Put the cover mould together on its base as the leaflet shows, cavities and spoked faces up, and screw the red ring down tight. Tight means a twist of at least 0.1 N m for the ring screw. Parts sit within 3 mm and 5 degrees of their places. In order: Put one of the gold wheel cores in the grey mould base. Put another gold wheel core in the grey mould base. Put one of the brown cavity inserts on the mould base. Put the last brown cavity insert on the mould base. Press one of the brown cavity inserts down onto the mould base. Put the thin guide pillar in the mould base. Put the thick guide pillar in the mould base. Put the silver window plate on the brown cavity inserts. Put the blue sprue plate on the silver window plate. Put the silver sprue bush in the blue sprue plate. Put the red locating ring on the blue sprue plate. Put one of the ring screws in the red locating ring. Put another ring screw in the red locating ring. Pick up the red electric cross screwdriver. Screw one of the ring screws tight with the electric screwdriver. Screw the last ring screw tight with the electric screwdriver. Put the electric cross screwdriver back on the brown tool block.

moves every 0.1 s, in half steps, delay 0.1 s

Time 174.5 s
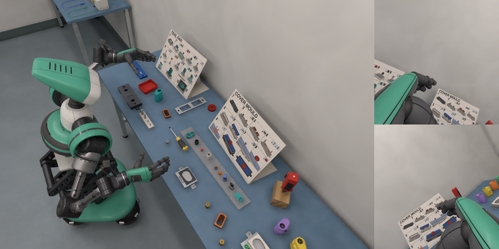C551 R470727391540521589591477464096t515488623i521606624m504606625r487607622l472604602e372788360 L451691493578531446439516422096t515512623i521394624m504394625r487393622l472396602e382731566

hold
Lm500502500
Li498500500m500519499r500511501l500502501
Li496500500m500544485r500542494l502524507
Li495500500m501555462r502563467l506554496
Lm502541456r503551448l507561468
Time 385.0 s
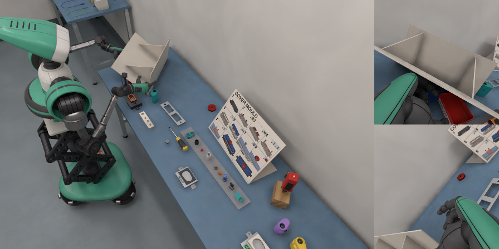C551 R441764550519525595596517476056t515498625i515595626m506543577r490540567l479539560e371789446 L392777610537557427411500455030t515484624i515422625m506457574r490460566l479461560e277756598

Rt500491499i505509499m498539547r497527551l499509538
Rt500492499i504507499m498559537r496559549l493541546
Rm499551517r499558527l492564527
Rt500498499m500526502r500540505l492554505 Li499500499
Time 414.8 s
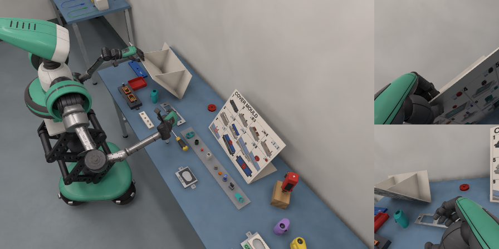C551 R471770486451557566580501559045t515517624i521576626m504577625r487578622l473579609e404747396 L430751587556579525427561470000t515459624i522446625m502448626r487448621l472450609e319785568

L534472521489498515500e562460556
L534472523489498515500
L534474521491500515500
L536476520491500515500
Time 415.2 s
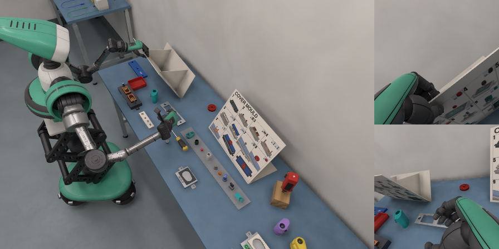C551 R471770486451557566580501559045t515517624i521576626m504577625r487578622l473579609e404746396 L437746591545587519420549466000t515459624i522446625m502448626r487448621l472450609e336775579

L538478520489500515500e555454531
L538478520489498515500e548446539
L536480522491498515500e546446534
L538482522491498515500i498513494m502511494e543444528
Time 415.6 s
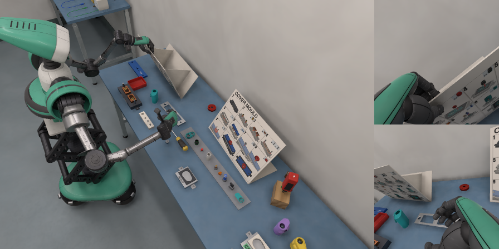C551 R471770486451557566580501559045t515517624i521576626m504577625r487578622l473579609e404747396 L445742595535593514415537463000t515459624i522446625m502448626r487448621l472450609e346765585

L538484522489500515500e541442526
L538484522489500515500e540442520
L540486522491500515500t504471486i500515494r501503499l500501500e538440518
L540488522491500515500e534436519
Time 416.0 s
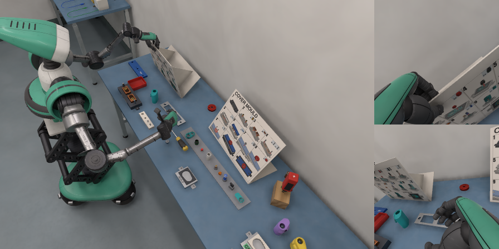C551 R471770486451557566580501559045t515517624i521576626m504577625r487578622l473579609e404747396 L452740599525597508411526462000t515459624i520446625m502448626r487449621l472450609e353756589

L541490524491498515500e530432517
L540492522491498513500e529432513
L538492520491500513500t503471486i498514494l500501500e529434507
L532494517493500511500e524444504
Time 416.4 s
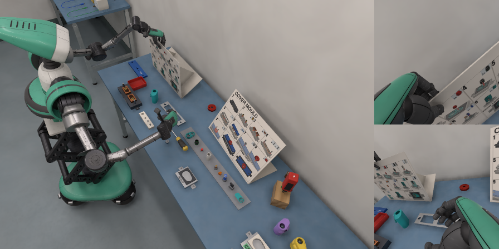C551 R471770486451557566580501559045t515517624i521576626m504577625r487578622l473579609e404747396 L461738603512599501409512460000t515459624i522446625m502449626r488450621l472451609e361739592

L523494512497500508500e518456500
L511496507t502472486i498516492l501500500
L502496502500500500500
Lt501473486i499519491
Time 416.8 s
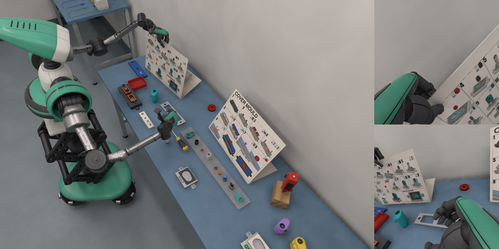C551 R471770486451557566580501559045t515517624i521576626m504577625r487578622l473579609e404747396 L464738605508600499409507460000t515458624i519444626m502449625r488451620l473451609e364733592

L500496500
hold
hold
L496498500
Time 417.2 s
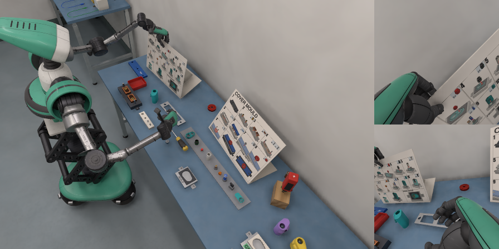C551 R471770486451557566580501559045t515517624i521576626m504577625r487578622l473579609e404747396 L464738605508600499409507460000t515458624i521444626m502449626r488450620l473451609e364733592

L490498503t500473487 B501500497
L483498508500498500500 B503499494
L477496512500496500500 B505499491
L472498517500496500500 B506499489
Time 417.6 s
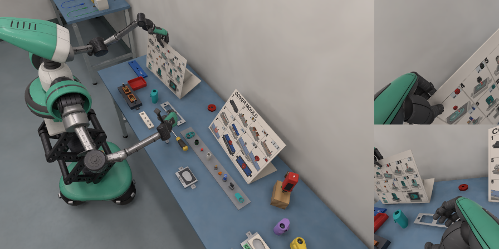C551 R472770485451557566581501558045t515517624i521576626m504577625r487578622l473579609e404747396 L463738605508600499409508460000t515458624i521444626m502449626r488450620l473451609e364734593

L464498520500496500500 B507498486
L454498525500494500500 B508498484
L450496525500492500500 B510498482
L446498527500492500500 B511498479
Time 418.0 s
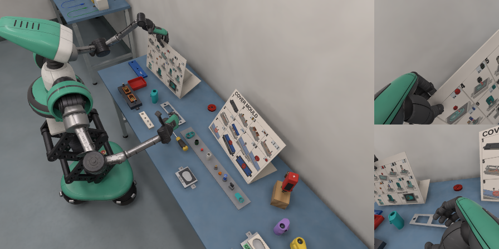C551 R474770480454557568583501555045t515517624i521576626m504577625r487578622l473579609e403747394 L463738605509600500409508460000t515458624i521444626m502449626r488450620l473451609e365738596

L443498532500490500500 B512497477
L441498532500490502500 B512497476
L437496532500490502500 B512497476
L435498535500490502500t499474487m503511494r501502499 B512496476
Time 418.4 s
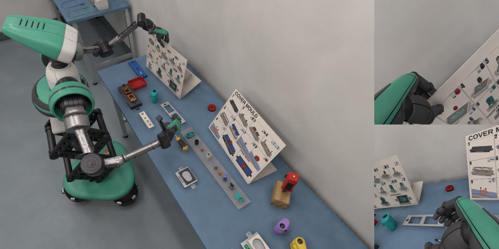C551 R478770471459557571587501549045t515517624i521576626m504577625r487578622l473579609e400747390 L464738605508600500409508460000t515458624i521444626m502449626r488450620l473451609e370743602

L435498535500490500500 B513497475
L437498532498492500500 B513497475
L439498532498492500500 B512497476
L441498534500492500500 B511497478
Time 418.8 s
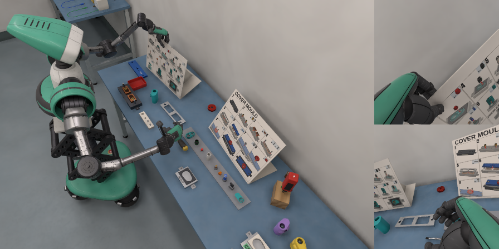C551 R482770463464557574590501543045t515517624i521576626m504577625r487578622l473579609e398747387 L464738605509600499409508460000t516458624i521444625m506448626r488450620l473451609e373747606

L444494528500492500500 B511497479
L448496525500492502500 B510498481
L456498522500492502500 B509498483
L462498520 B508498485
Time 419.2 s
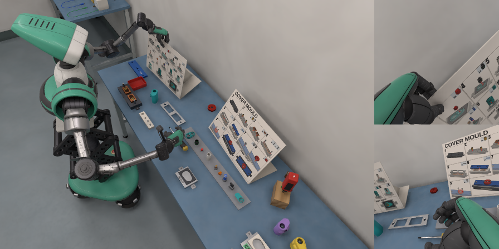C551 R483770456468557576592501538045t515517624i521576626m504577625r487578622l473579609e396747385 L464738605509600500409508460000t516458624i521444625m506448626r488450620l473451609e375748608

R498498500 L468496517500496500500 B507498487
L475496513500496500500 B505499490
L483498508e485496510 B503500493
hold
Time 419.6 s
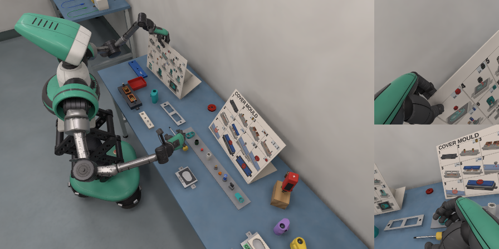C551 R485770452471557577594501535045t515517624i521576626m504577625r487578622l473579609e395747384 L464738604508600499408507460000t516458624i521444625m506448626r488450620l473451609e377749610

L494496503
L498496500
hold
hold
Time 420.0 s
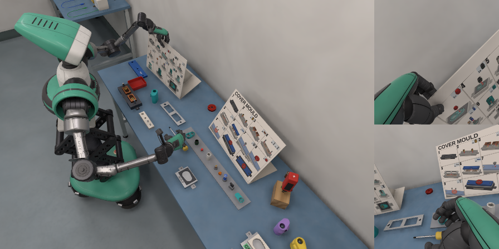C551 R484770452471557577594501535045t515517624i521576626m504577625r487578622l473579609e395747384 L464738605508600499408507461000t516458624i521444625m506448626r488450620l473451609e377749611

hold
hold
L504494504
L513488509500502498500
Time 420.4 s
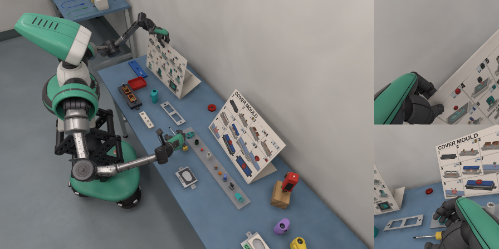C551 R484770452471557577594501535045t515517624i521576626m504577625r487578622l473579609e395747384 L464738605508600499408507461000t516458624i521444625m506448626r488450620l473451609e377749611

L517488512498504498500
L519492512
L521496514498504498500
L521496514500504498500
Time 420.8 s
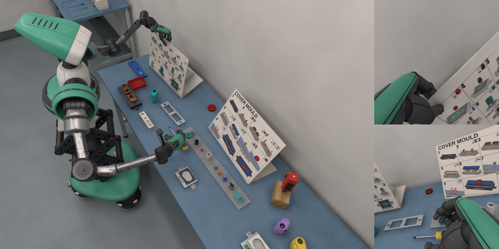C551 R484770452471557577594501535045t515517624i521576626m504577625r487578622l473579609e395747384 L468736607509600498407507463000t516458624i521444625m506448626r488451620l473451609e380747610

L520498514500504498500t498475488m499511494r500502499
L520498514500504498500
L521498514498504498500
L521498512
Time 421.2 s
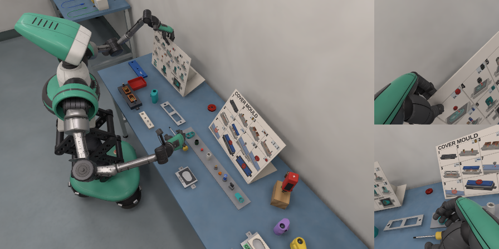C551 R484770452471557577594501535045t515517624i521576626m504577625r487578622l473579609e395747384 L473736610509600497406508466000t516458624i521444625m505448626r488451620l473451609e382746610

L517506508500502498500
L511512507500502498500
L505518506
L500516502
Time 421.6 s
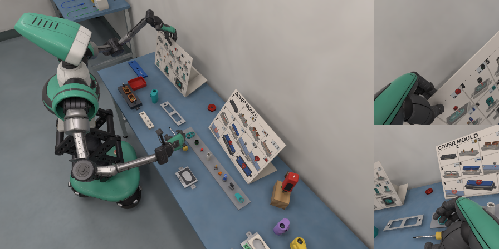C551 R484770452471557577594501535045t515517624i521576626m504577625r487578622l473579609e395747384 L476738612510599496406508467000t516458624i521444625m505448626r488451620l473451609e382746609

hold
hold
hold
hold
L511508507498502504500
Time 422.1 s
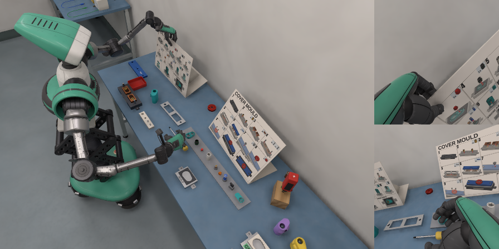C551 R484770452471557577594501535045t515517624i521576626m504577625r487578622l473579609e395747384 L476739612510599496406509467000t516458624i521444625m505448626r488451620l473451609e382747609

L521510514497502506500
L528512517495500509500
L528512519495500509500
L528514519495500509500
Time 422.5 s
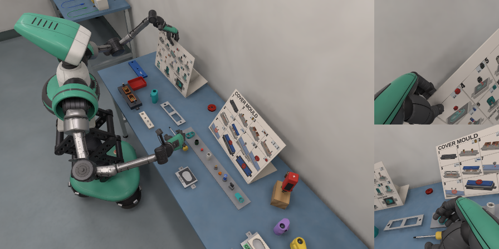C551 R484770452471557577594501535045t515517624i521576626m504577625r487578622l473579609e395747384 L479740614507600494406505467000t516458624i521444625m505448626r488451620l473451609e385744608

L528514519495500507500
L528516519495500507500
L530516519495500509500
L530518519495500509500
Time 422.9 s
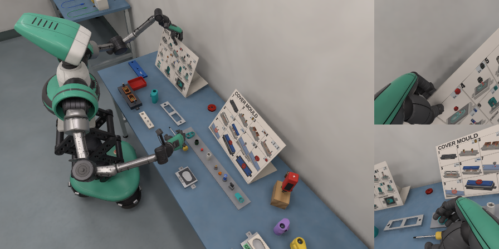C551 R484770452471557577594501535045t515517624i521576626m504577625r487578622l473579609e395747384 L485742618502600490406499467000t516458624i521444626m505448626r488451620l473451609e391740606

L528518519495500509500t498476488i499519491r500503498
L526518518495500507500
L526520518495498507500
L524518516497498506500
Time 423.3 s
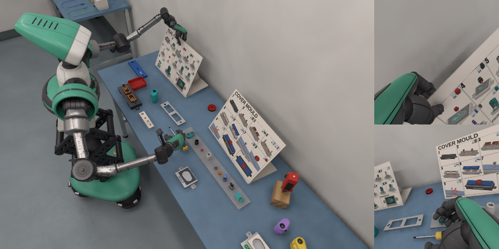C551 R484770452471557577594501535045t515517624i521576626m504577625r487578622l473579609e395747384 L491745622495599486406491468000t516458624i521444625m505448626r488451620l473451609e398731602

L519516512499500506500
hold
L502506502500500500500
L500504500
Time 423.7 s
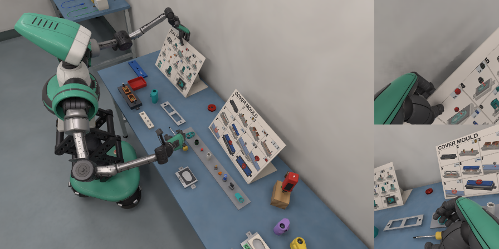C551 R484770452471557577594501535045t515517624i521576626m504577625r487578622l473579609e395747384 L494747624492598484406487468000t516458624i521444625m505449626r488451620l472451609e401727600

Lt497476489i499519491l501501499
hold
Lt498488495i501511496m500505497r500501499l501501500
Lt501500500i504500501m501500500r500501500l500500501
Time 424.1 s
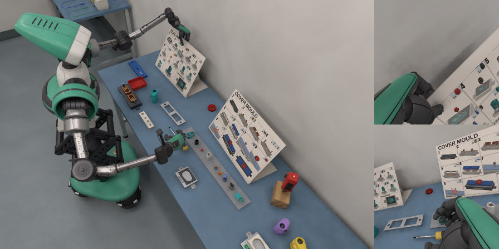C551 R484770452471557577594501535045t515517624i521576626m504577625r487578622l473579609e395747384 L494747624492598484406487468000t515458624i517445625m505448626r488450620l472451609e401727600

Lt501501500i502499500m500499500r500499500l500499500
Lt500501500i501498500m500499500r500498500
L502494498t499502500m500498500r500497500l500497500
L504474502t499502500i501498500m500498500r500497500
